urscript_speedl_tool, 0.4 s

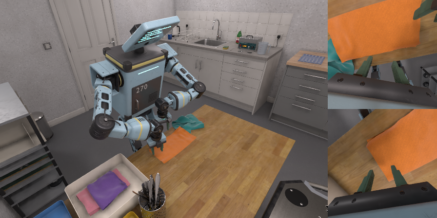R -78 844 816, -1 100 7, 90 -2 43, 49. L -38 800 976, 1 100 1, -95 1 -31, 55. Base. Camera 1651, -2 54 84, 100 4 0

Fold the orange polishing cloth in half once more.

speedl(in_tool([-0.077, 0.029, 0.019, 0.02, 0.08, -0.43]), a=5) # right
rq_move(132) # right
speedl(in_tool([0.061, 0.100, 0.029, 0.01, 0.00, -0.29]), a=5) # left
rq_move(123) # left
set_base([0.000, 0.000, 0.000])
